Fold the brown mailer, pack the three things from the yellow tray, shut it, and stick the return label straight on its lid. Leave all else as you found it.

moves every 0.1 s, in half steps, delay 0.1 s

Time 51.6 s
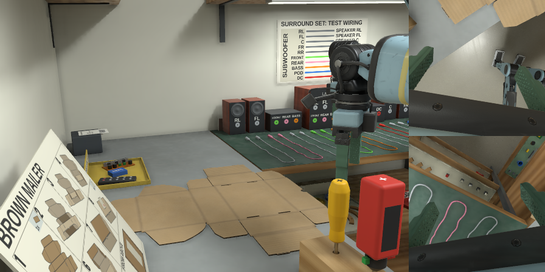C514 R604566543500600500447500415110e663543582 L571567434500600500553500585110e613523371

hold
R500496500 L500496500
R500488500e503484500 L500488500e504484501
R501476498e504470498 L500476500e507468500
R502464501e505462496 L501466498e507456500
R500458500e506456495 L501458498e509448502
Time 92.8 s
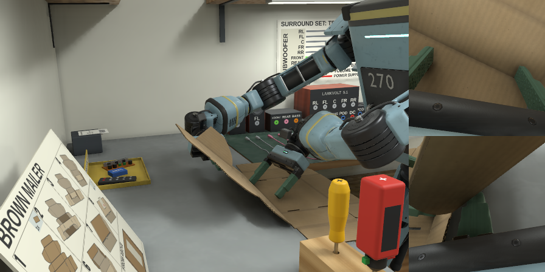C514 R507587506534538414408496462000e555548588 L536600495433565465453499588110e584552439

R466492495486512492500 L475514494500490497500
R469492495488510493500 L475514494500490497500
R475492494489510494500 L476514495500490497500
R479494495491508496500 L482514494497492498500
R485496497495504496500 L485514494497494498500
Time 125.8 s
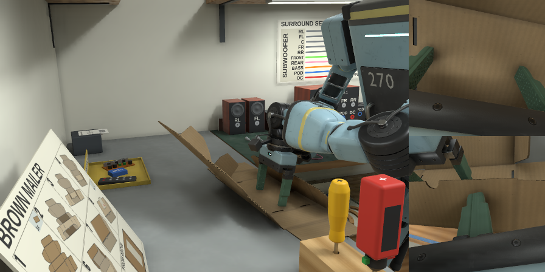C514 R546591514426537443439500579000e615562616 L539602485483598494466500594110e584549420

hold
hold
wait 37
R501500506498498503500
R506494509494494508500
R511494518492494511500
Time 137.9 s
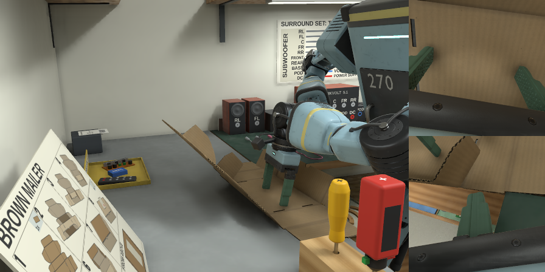C514 R556593543435552445436501577000e612527637 L542602486482598496478500598110e584550418

R508512496504532495500
R508512493504532495500
R506512492504532495500
R504510491504532495500
R503508490502526497500
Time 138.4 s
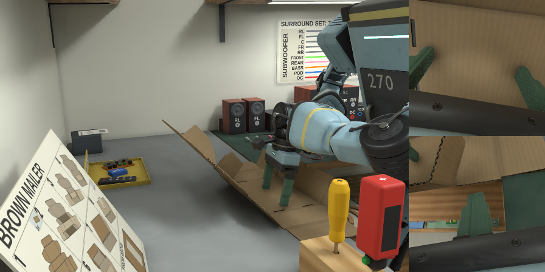C514 R558597541424557469462500593000e624546629 L542602486482598496478500598110e584550418

R502506491502518497500
R501504496501510498500
hold
hold
R491516506501500498500
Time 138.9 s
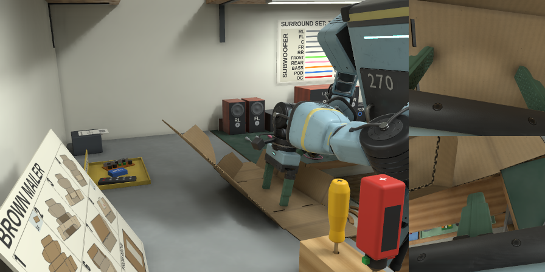C514 R559598539421559481476500597000e631557621 L542602486482598496478500598110e584550418

R480530510501500496500
R468538509500500493500
R462542507502500491500
R461534499
R463522493501500496500
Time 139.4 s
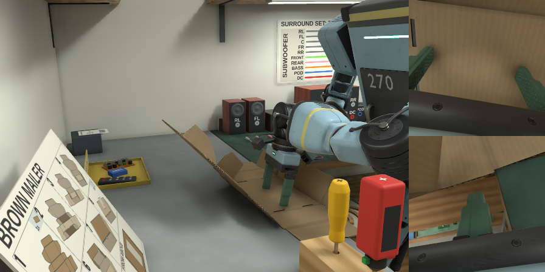C514 R553606541424562482476500597000e626558620 L542602486482598496478500598110e584550418

R472510491
R479498495500500500500
R490488497500500503500
R496480499498500506500
R498478499498498509500
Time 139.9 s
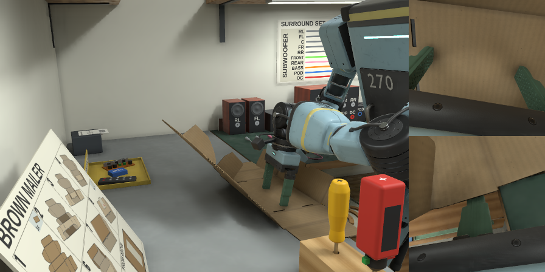C514 R546608540425563482476499597000e621561618 L542602486482598496478500598110e584550418

R498476499498498509500
R498474499497500510500
R496476499496500512500
R491476498495492514500 L506512499
R488476499495482516500
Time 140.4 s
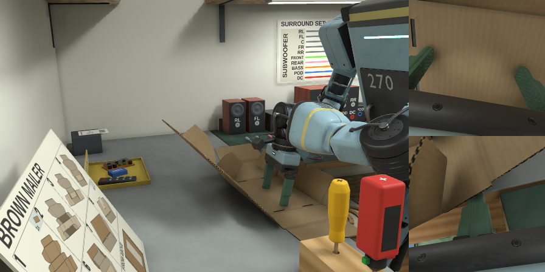C514 R545602539420556480476500597000e623560619 L542602486482598496478500598110e584550418

R488476496495478516500
R489474492494474515500
R492472487493474512500
R494474481494474511500
R497476478493472512500
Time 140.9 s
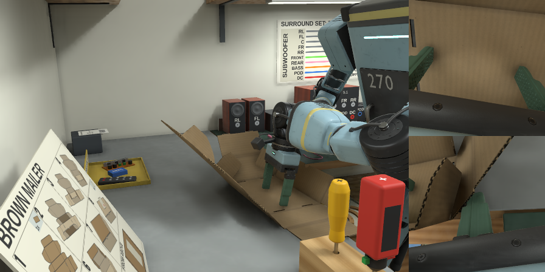C514 R543595538419544461456500590000e620551626 L542602486482598496478500598110e584550418

R498478476492468511500
R505482474493468510500
R507484470494470508500
R508490469494470505500
R507492470495472504500
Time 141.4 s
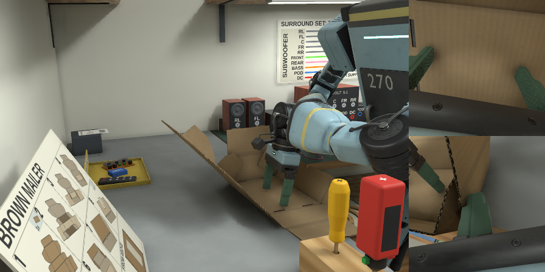C514 R543590531430533437433499574000e616545629 L542602486482598496479500598110e584550418

R506496475498480503500
R504498481498486503500
R503498490497492500500
R502498494
hold
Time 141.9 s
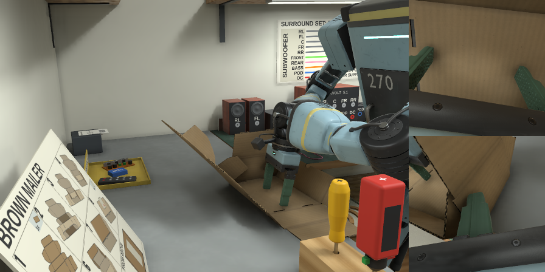C514 R545589526441530425421500562000e614545629 L543602486482598496479500598110e584550418

hold
hold
R498498503
R496496509
R494498518500500500500
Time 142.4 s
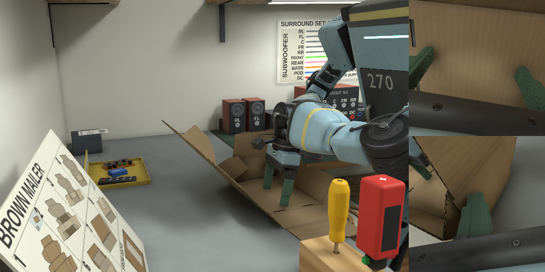C514 R545589526441530424421500561000e614545629 L543602486482598496479500598110e584550418

R494498525
R495498531
R496498532
R500496530
R503494530 L503510500500498497495
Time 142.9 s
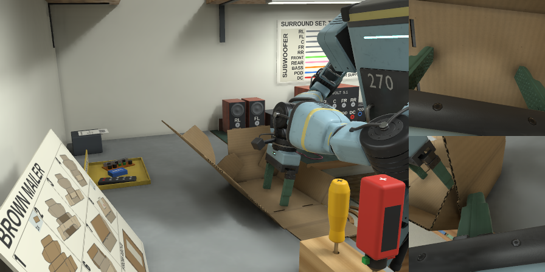C514 R543588533442530424421500561000e620543631 L543602486482598496479500598110e584550418

R512492534499502502500 L504504498500494497500e499496502
R521490535496504502500 L502494497500490500489
R523482527496504502500 L500478497500484500500
R522474511496502505500 L498466496500480500479
R519464487492502507500 L497464483503488500500
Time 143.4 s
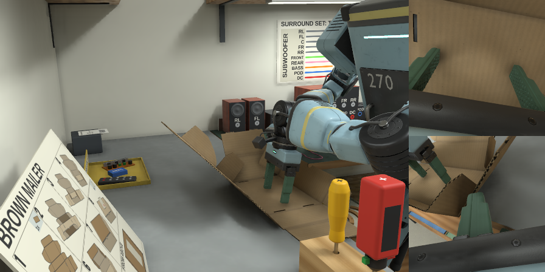C514 R547585541440528425422500563000e635542629 L543600486483598495472500596095e584549418

R514460463491504506500 L498466466507496500471
R498470439496506502500 L497466443510498500500
R482484427500506500514e384504519 L495466432510500500472
R474494431505504496508e378512507 L493474435508500499500
R473500438508504493500 L494480444508500499500
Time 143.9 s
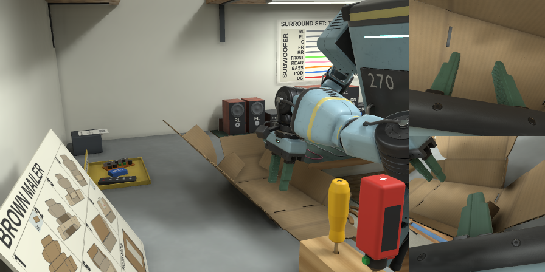C514 R549576530436522426425500566000e627542630 L542590474483599501467494594037e587547406

R474502444509506492521e412532478 L494484448507500500489
R473500445511506488500e429542465 L488486452504500501500
R473500445513506485500e436548455 L483488455504500501500
R472502447516508485525e440556443 L479488455506500499490
R470504446519510481500 L475488447506500499500
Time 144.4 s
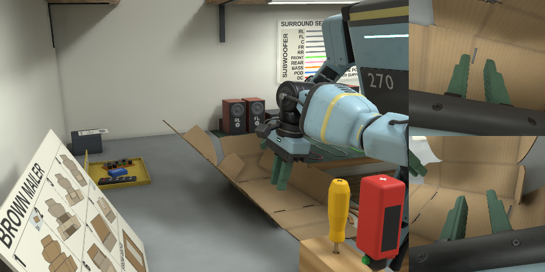C514 R541576514434535433429500570027e603553623 L539585460483598507467488594020e592544394

R472504447521510478523 L468486442506500502490
R480506460521510475500 L465488447508500503500
R488510476521510475519 L468496456507500500500
R493514485522508474500 L470504466e502488487
R497520490520508473517 L473510473502500501500
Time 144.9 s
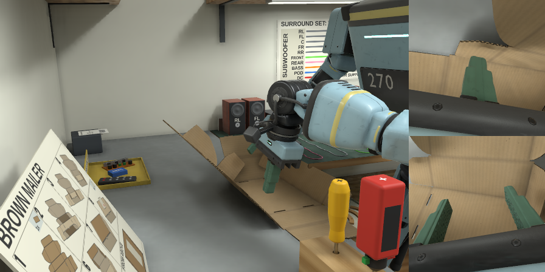C514 R535578502438559448435500576078e585565603 L531582446482598513467482593000e596541386

R498526493519510474500 L475518477502500501500
R499530494521510475516e473516445 L478524479
R501534496521508475500 L484522488502500501500
R501540498519508474500 L489518494
R502552504519506474500 L493510500
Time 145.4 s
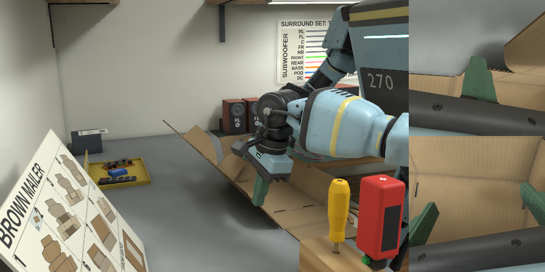C514 R534585500452581466442500581110e576569589 L525587440482597515467480592000e596541385

R505562506518502476500
R508560506514500478500
R508552506511500481500
R505538504507500490500
R502524501e510508497
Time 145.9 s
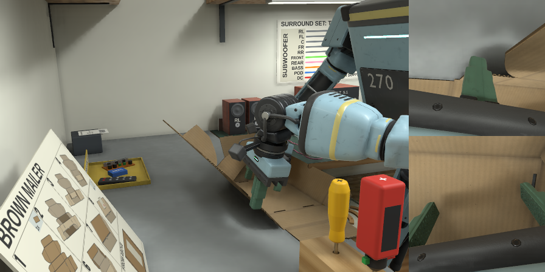C514 R536600501470593480444500583110e574570583 L524588440482597515467480592000e596541386

R502516501
R502518501501500498500
hold
L498500499
hold
hold
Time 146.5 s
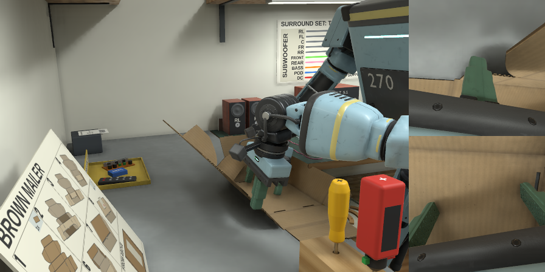C514 R536602501471594480444500583110e575570582 L524588440482597515467480592000e596541386

hold
hold
L496498499
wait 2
L497502500
L496514502
L495528504500502500500
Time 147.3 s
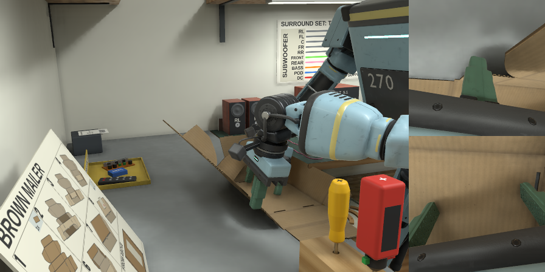C514 R536602501471594480444500583110e575570582 L524588440482597515467480592000e596541386

L496536505502502501500
L496536505504502501500
L502524504
L509506504
L522496507
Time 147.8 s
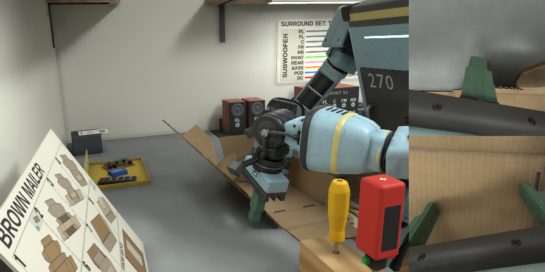C514 R536602501471594481444500583110e575570582 L523596441482597517469478592000e597545388

L531492508
L533490512500502500500
L532492514501502498500
L529490519503500500500
L525488521
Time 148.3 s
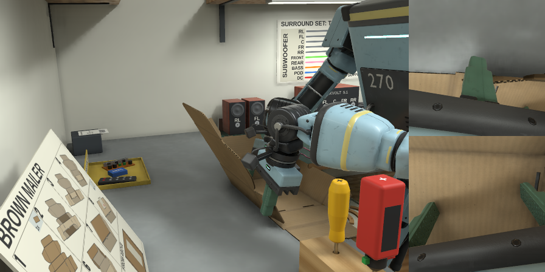C514 R536602501471594481444500583110e575570582 L531593443481597517469478592000e600546385

L522486521503500500500
L518484523
L514486528502500501500e495494504
L512486531
L506488532502500501500
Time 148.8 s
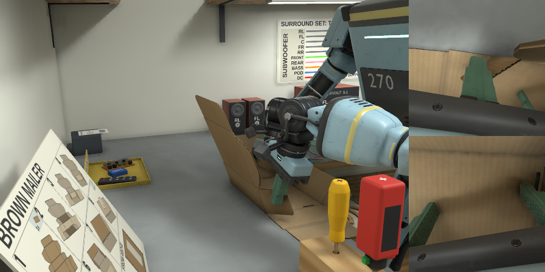C514 R536602501471594481444500583110e575570582 L537590450480596519469476592000e601546384

L502492531504500501500
L498494533504500501500
L497496535503500502500
L496498536505500504500
L493500537508500503500
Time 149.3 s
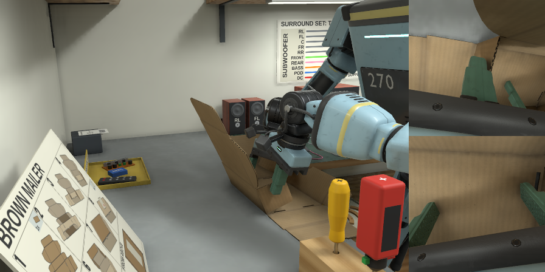C514 R536602501471594481444500583110e575570582 L538587459479595521469473591000e598547388

L489502532508500503500
L487504531506500502500
L488506523504500501500
L488506516
L492504507502500501500
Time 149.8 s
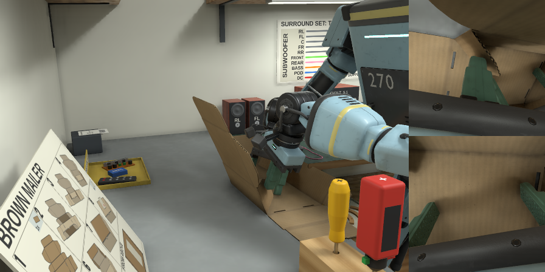C514 R536602501471594481444500583110e575570582 L535588467477594526470467590000e596549393

hold
hold
L497500500
L498500499
L500498493497500500500
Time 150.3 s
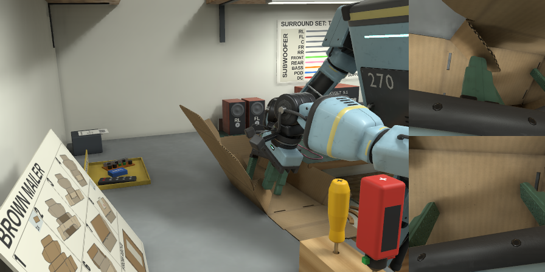C514 R536602501471594481444500583110e575570582 L534588468476593527470466589000e596549394

L505496484
L513492472493498502500
L522492464489498502500
L534494460484498501500
L546496454481498499500e514484468
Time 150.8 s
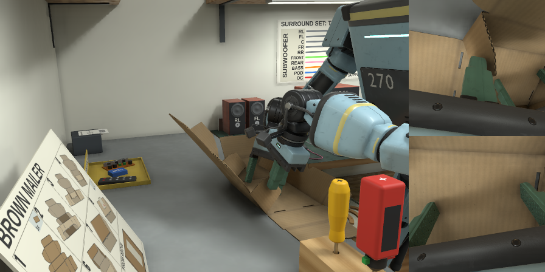C514 R536602501471594480444500583110e575570582 L537586463475594522470471591000e598548390

L558498455478500499500
L567502460477500501500
L579510466475498504500
L592516473475498507500
L596520484475498507500
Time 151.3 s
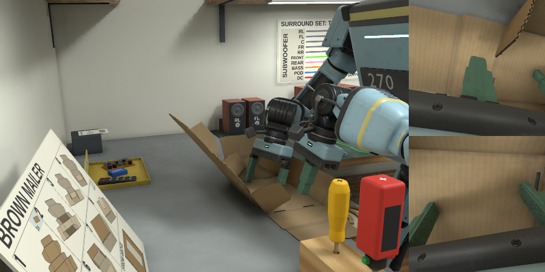C514 R536602501471594480444500583110e575570582 L555586451473596502469489594000e603546382

L594520497477498508500e513524509
L588522512482500507500
L582522520488500506500
L565522523491500506500
L545520523491500506500
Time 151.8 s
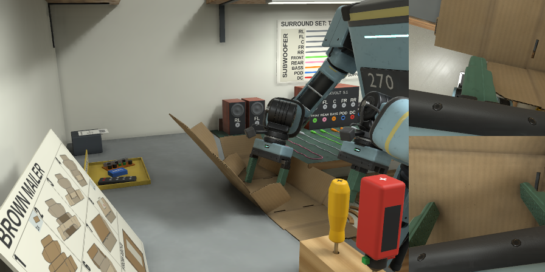C514 R536602501471594480444500583110e575570582 L580592452466593484468504595000e608554385

L519520531496500505500e488522536
L498516540502500507500
L484508538505500506500
L480500530506502505500
L474492515505500504500
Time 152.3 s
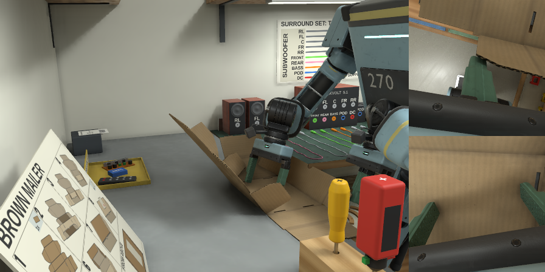C514 R536602501471594481444500583110e575570582 L585596461460590483468504595000e606561394

L472486501506500502500
L470484493508500503500
L470484490506500505500
L469486495504500505500
L467486498504500505500e489482492
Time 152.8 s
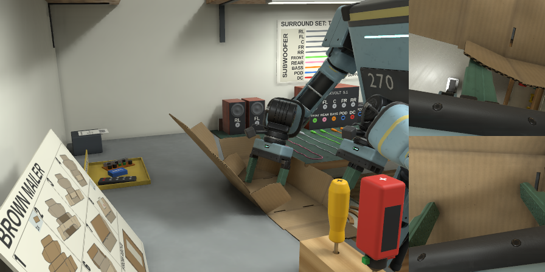C514 R536602501471594480444500583110e575570582 L578593462457589488468497595000e605558393

L469486502506500505500
L469486505506500505500
L469488512505500504500
L469490519506500502500
L471490523508500503500
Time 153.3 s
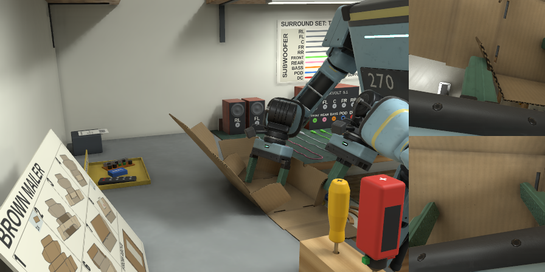C514 R536602501471594481444500583110e575570582 L569589463453588492468492594000e603555392

L475492524508500503500
L480494527508500503500
L483496530509500504500
L487498531508500503500e490502517
L491502533506500502500
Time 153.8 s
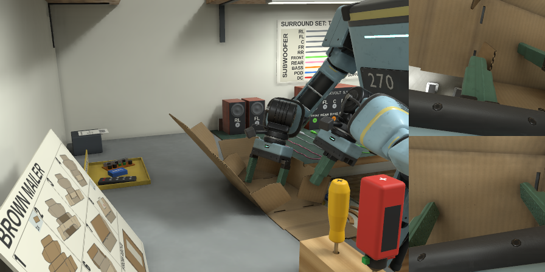C514 R536602501471594481444500583110e575570582 L563587470451587498468484594000e600556396

L493504527506500502500
L496504519
hold
hold
hold
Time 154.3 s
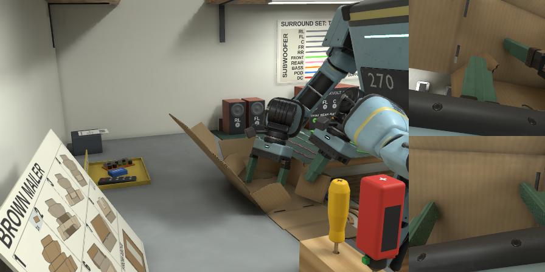C514 R536602501471594481444500583110e575570582 L562587476450586502469480593000e598557400

hold
hold
L500504500
hold
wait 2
L500500490498500499500
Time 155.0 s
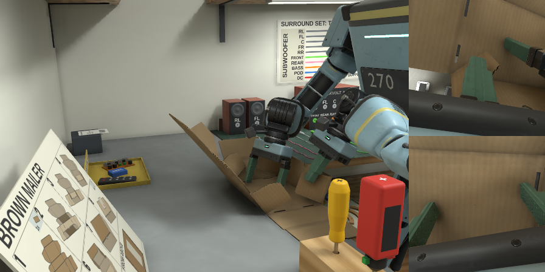C514 R536602501471594480444500583110e575570582 L562588476450586502469480593000e598557400

L504498478494500498500
L508496466488500499500
L514498458486500499500e502486477
L523502452486500502500
L531504451487500508500
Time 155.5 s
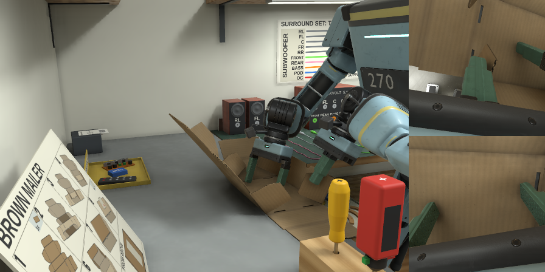C514 R536602501471594480444500583110e575570582 L564587469450587495468487594000e599555396

L541510458487498511500
L547518470486498512500
L549532484484498515500e516520505
L548544493484498518500
L536552499487500521500
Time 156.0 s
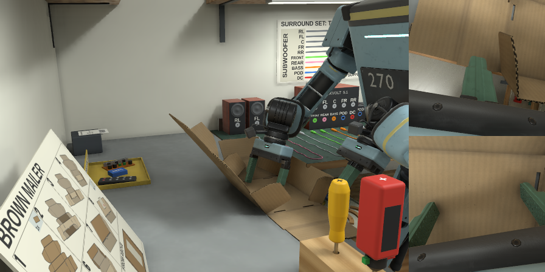C514 R536602501471594481444500583110e575570582 L576591459441579483468496595000e605557392

L522556501487502521500e513524517
L502560501491506518500
L486560499494510515500
L475548497495510514500
L468532496497508510500e492492494
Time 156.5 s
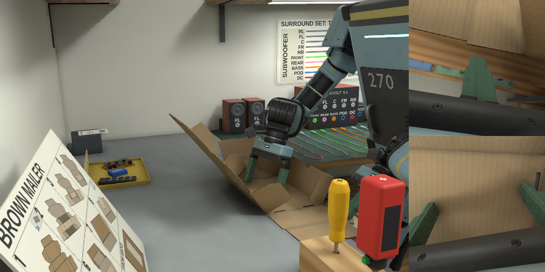C514 R536602501471594480444500583110e575570582 L580607459427565479472501596000e609563395

L458520494498506506500
L452510492499506504500
L466494492500506503500
L486480495500504503500
L497472498499504504500e490488493
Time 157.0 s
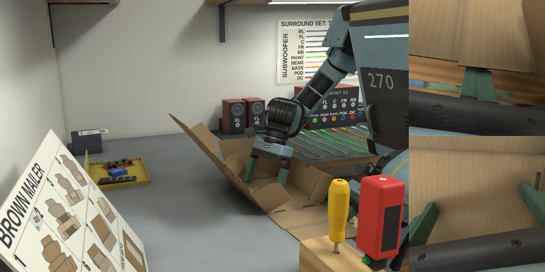C514 R536602501471594481444500583110e575570582 L570611458422559482478501598000e607560392

L498468499498504509500
L498466496499504512500
L498468496498504513500e509498492
L497468500499504512500e517506490
L496468502497504510500e523510489
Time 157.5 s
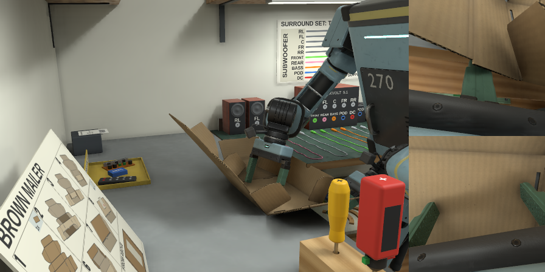C514 R536602501471594481444500583110e575570582 L570603457416552485482500598000e607558390

L495468506499508512500e523508489
L493470510499512512500
L492472514499514512500
L490474520499516512500
L489478524500520510500
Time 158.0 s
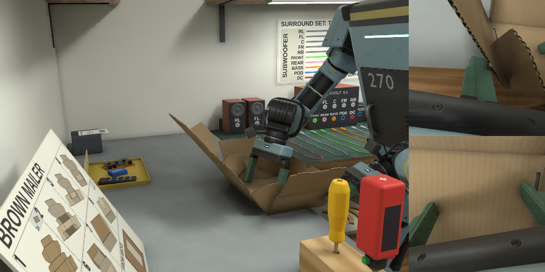C514 R536602501471594481444500583110e575570582 L568594459410543492491501600000e610558388

L488480526500522510500
L486482529500522510500
L485484531501524508500e482478494
L486490532502524507500
L487496531501522506500
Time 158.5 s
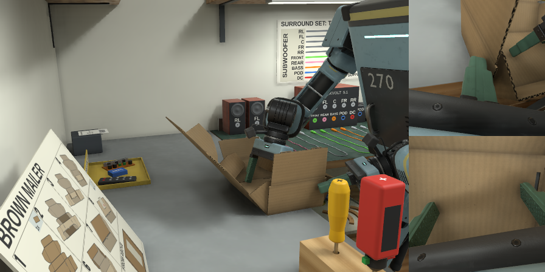C514 R536602501471594481444500583110e575570582 L566589466407534510511501599000e606553386

L491500526502516504500
L493498520500512503500e488490503
L495498514
L496498509502504501500
hold
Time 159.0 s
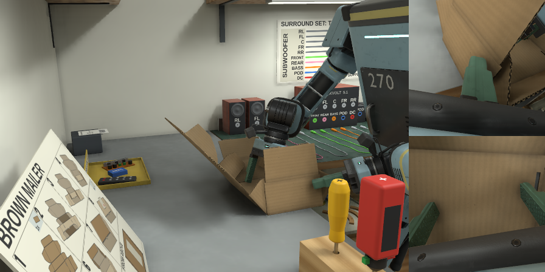C514 R536602501471594481443500582110e575570582 L564588471408532523524501597000e604550385

hold
L500496497502496501500
L502496487501492498500
L506498475501488498500
L509502467500484497500e513506492
